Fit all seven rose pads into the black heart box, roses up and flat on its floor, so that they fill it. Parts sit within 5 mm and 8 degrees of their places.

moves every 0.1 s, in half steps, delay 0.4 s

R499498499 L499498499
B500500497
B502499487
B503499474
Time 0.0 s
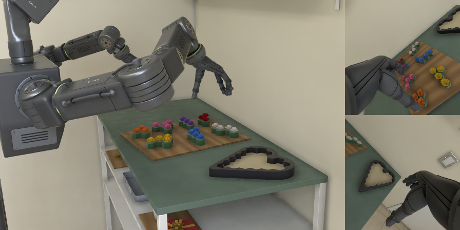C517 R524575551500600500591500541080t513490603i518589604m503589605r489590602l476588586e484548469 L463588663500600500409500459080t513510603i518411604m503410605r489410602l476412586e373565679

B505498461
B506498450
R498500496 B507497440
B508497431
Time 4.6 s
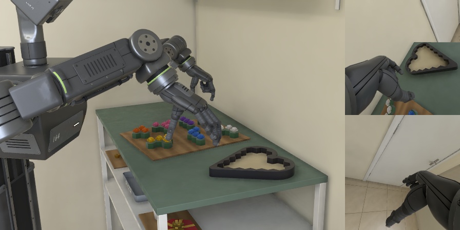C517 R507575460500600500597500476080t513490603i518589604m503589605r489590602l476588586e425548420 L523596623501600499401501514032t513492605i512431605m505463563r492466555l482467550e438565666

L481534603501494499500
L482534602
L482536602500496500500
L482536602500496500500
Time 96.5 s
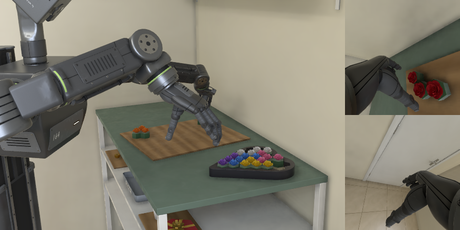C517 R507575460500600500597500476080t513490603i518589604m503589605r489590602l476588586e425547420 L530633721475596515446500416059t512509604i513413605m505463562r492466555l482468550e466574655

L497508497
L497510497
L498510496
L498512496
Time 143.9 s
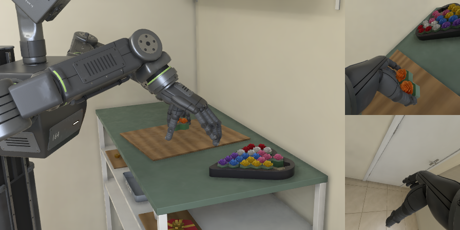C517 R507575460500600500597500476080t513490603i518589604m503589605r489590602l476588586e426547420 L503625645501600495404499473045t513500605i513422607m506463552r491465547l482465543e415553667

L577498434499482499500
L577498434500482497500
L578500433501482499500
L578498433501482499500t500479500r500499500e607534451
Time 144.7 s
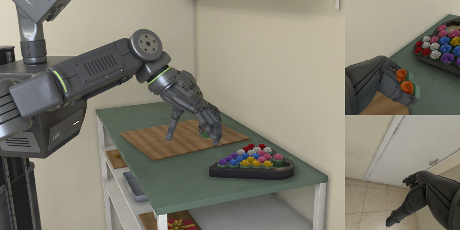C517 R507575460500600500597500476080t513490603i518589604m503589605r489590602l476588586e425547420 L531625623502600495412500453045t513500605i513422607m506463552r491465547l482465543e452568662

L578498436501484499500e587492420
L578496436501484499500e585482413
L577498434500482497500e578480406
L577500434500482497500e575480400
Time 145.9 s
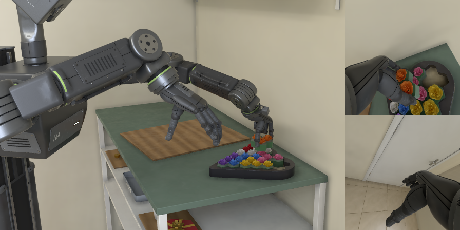C517 R507575459500600500597500476080t513490603i518589604m503589605r489590602l476588586e425547420 L573626589503600497431499428045t512500605i513422607m506463552r492464547l482465543e495567619

L507512495
hold
Lt502479500
hold
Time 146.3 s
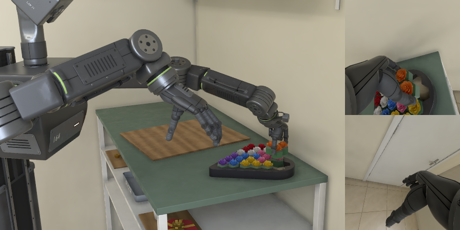C517 R507575459500600500597500476080t513490603i518589604m503589605r489590602l476588586e425548420 L582630581503600497437499423045t512500605i513422607m506463552r492464547l482465543e500570600

hold
hold
hold
L495498503
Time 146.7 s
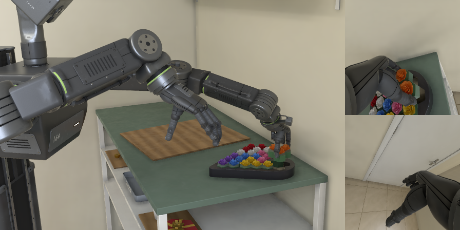C517 R507575459500600500597500476080t513490603i518589604m503589605r489590602l476588586e425548420 L584631580504600497437500422045t513500605i513422607m506463552r492464547l482465543e500571597

hold
hold
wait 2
L497502500
L496506499
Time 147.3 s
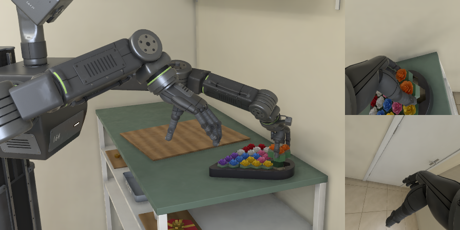C517 R507575459500600500597500476080t513490603i518589604m503589605r489590602l476588586e425548420 L583631580504600497437500422045t513500605i513422607m506463552r492464547l482465543e500571597

L496510499499500501500
L496510499
L497510500
L497510500
L496512502
L496512502
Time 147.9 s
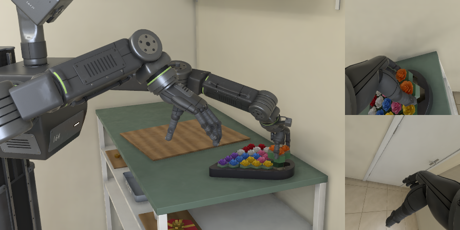C517 R507575459500600500597500476080t513490603i518589604m503589605r489590602l476588586e425548420 L583632580504600497437500422045t513500605i513422607m506463552r492464547l482465543e500572597

L496512502
L497510500
hold
L497502503
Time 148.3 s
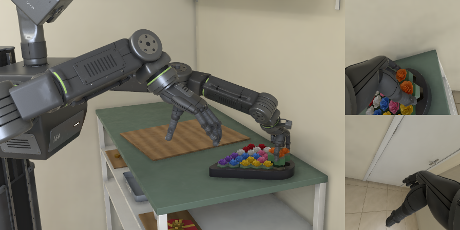C517 R507575459500600500597500476080t513490603i518589604m503589605r489590602l476588586e425548420 L583635580503600496437499422045t513500605i513422607m506463552r492464547l482465543e500574596

hold
hold
hold
hold
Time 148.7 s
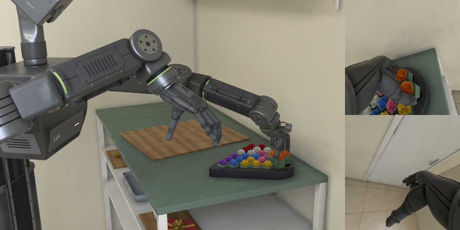C517 R507575459500600500597500476080t513490603i518589604m503589605r489590602l476588586e425548420 L583637580503600496437499422045t513500605i513422607m506463552r492464547l482465543e500574595

L497502500
L497504500
L496506499
L496506499
L497506500
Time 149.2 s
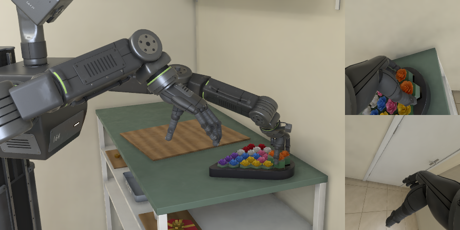C517 R507575459500600500597500476080t513490603i518589604m503589605r489590602l476588586e425548420 L583637580503600496437499422045t513500605i513422607m506463552r492464547l482465543e500575596

L496506502
L496506502
L496506502
L497508500
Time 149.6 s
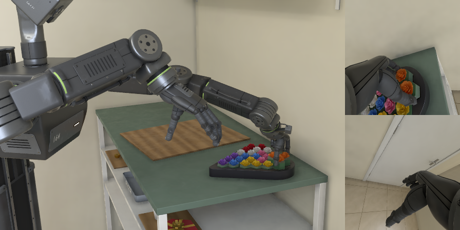C517 R507575459500600500597500476080t513490603i518589604m503589605r489590602l476588586e425548420 L583638580503600496437499422045t513500605i513422607m506463552r492464547l482465543e500576595

L497508500
hold
hold
hold
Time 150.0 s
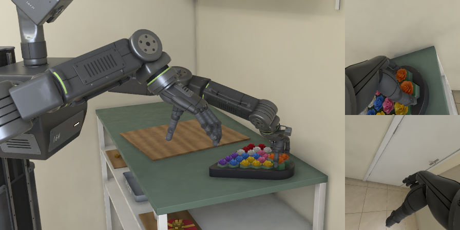C517 R507575459500600500597500476080t513490603i518589604m503589605r489590602l476588586e425548420 L583640580503600496437499422045t513500605i513422607m506463552r492464547l482465543e500576594

Lt502484501i500511501
Lt501495501i500504501
Lt500501500i500499500
Lt499501500
Lt499501500i501500500
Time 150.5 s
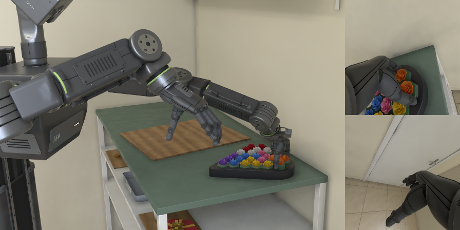C517 R507575459500600500597500476080t513490603i518589604m503589605r489590602l476588586e425548420 L583641580503600496437499422045t513500605i513422607m506463552r492464547l482465543e499577594

Lt500501500i500499500
Lt500506499i500497499m500500502r500501501l500500501
Lt500508498i500494498m500501505r500502503l501502502
Lt500506499i500492498m500502506r500501505l500502504
Li500491497m500501506l500501503
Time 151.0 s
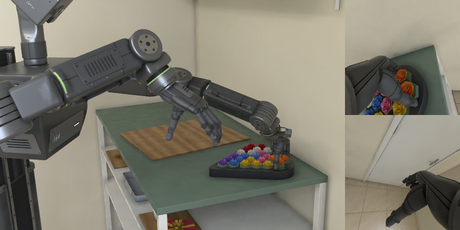C517 R507575459500600500597500476080t513490603i518589604m503589605r489590602l476588586e425548420 L583641580503600496437499422051t513504604i513419606m506463552r492464547l482465543e499577594

Li500494498m500500505r500500502l500500502
L496498502i500499499r500500502l500500501
Li500501500m500499502l500500501
Lr500500502l500500501
Lr500500502l500500501
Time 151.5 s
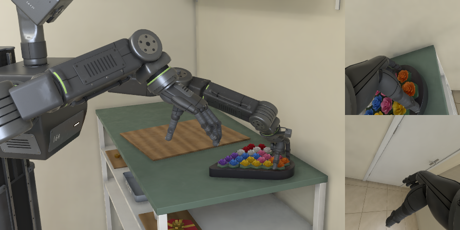C517 R507575459500600500597500476080t513490603i518589604m503589605r489590602l476588586e425548420 L583641580503600496437499422060t513511603i513412604m506464558r492466551l482467546e499577594

Lr500501502l501500503
hold
hold
hold
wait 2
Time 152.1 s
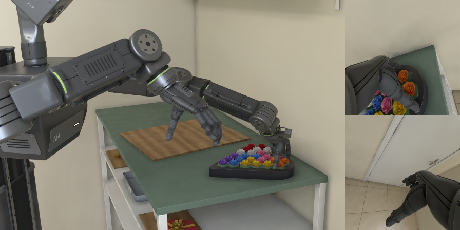C517 R507575459500600500597500476080t513490603i518589604m503589605r489590602l476588586e425548420 L583641580503600496437499422061t513511603i513411603m506463562r492466555l482467549e499577594

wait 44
L496486502e501490493
L496472502
L495450503
L492436506500502500500
L480420517501506501500e500444554
L465414530501510501500e492428578
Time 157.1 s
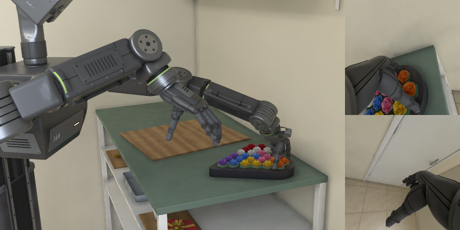C517 R507575459500600500597500476080t513490603i518589604m503589605r489590602l476588586e425548420 L583640580503600496437499422061t513511603i513411603m506463562r492467555l482467550e499577594

L447416544503514503500e482414593
L437422551503518505500
L427436558505520507500e462434600
L424440559505522507500e454438598
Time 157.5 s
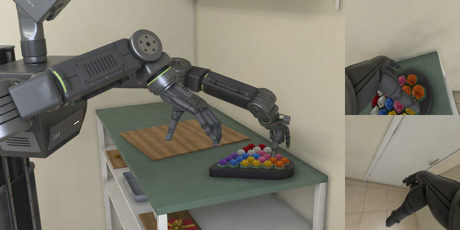C517 R507575459500600500597500476080t513490603i518589604m503589605r489590602l476588586e425547419 L582629581503600497436500423061t513511603i513411603m506463562r492467555l482467550e500570599

L422448562505524507500e448442595
L417456563505524507500
L416462565505524507500
L415466566506524505500
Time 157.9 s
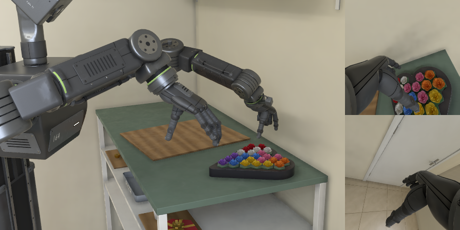C517 R507575459500600500597500476080t513490603i518589604m503589605r489590602l476588586e425548420 L571616590502600499428501430061t513511603i513411603m506463562r492467555l482467550e495556617

L416468568506526505500
L416472568506526505500e419510586
L422480562506524505500
L431486551506520505500
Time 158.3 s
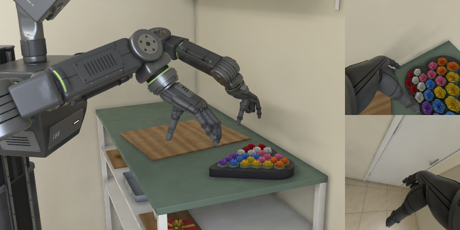C517 R507575459500600500597500476080t513490603i518589604m503589605r489590602l476588586e425547419 L558609600499600502419501441061t513511603i513411603m506463562r492467555l482467550e485548634

L444492539504516504500
L459494528503512503500
L475496516
hold
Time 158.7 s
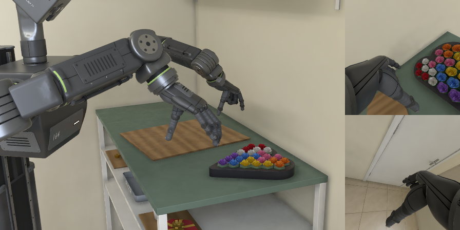C517 R507575460500600500597500476080t513490603i518589604m503589605r489590602l476588586e425547420 L543604612498600506411501455061t513511603i513411603m506463562r492467555l482467550e468551652

hold
L497500500
hold
hold
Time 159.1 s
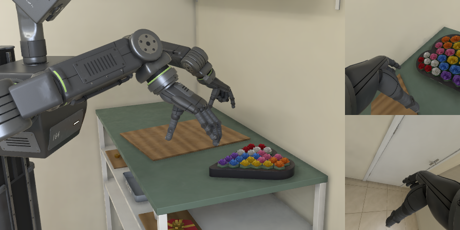C517 R507575460500600500597500476080t513490603i518589604m503589605r489590602l476588586e425547420 L538603616497600507408501460061t513511603i513411603m506463562r492467555l482467550e463555656

hold
hold
hold
hold
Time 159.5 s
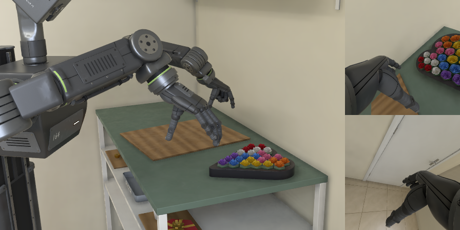C517 R507575459500600500597500476080t513490603i518589604m503589605r489590602l476588586e425547420 L538604616497600508408500460061t513511603i513411603m506463562r492467555l482467550e463555656

hold
hold
hold
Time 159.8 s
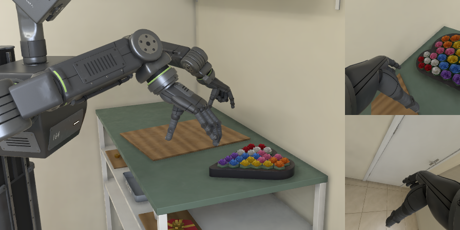C517 R507575459500600500597500476080t513490603i518589604m503589605r489590602l476588586e425547420 L538604616497600508408500460061t513511603i513411603m506463562r492467555l482467550e463555656

hold
hold
hold
hold
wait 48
done
